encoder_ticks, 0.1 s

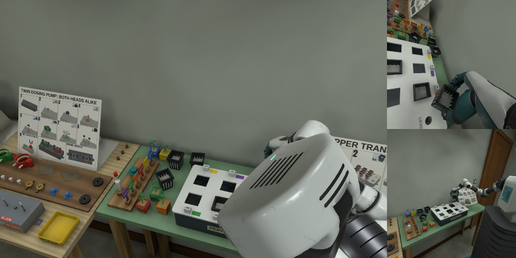R joints 5 54 126 43 -82 28, 442 -370 198, 0 -1 -100, 100 0 0, 51, tips 15 12 124, 24 78 125, 7 78 125, -10 42 56, -22 42 51. Torso joints 424. Base. Camera -149 195 997, 71 -33 -63, -46 -89 -6
2109,2658,3477,2538,1114,2364,51,15,12,124,24,78,125,7,78,125,-10,42,56,-22,42,51,424,0,0,2048

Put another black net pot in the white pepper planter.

2094,2671,3515,2604,1138,2301,36,16,27,122,23,70,125,6,70,123,-10,42,57,-21,41,52,424,0,0,2048
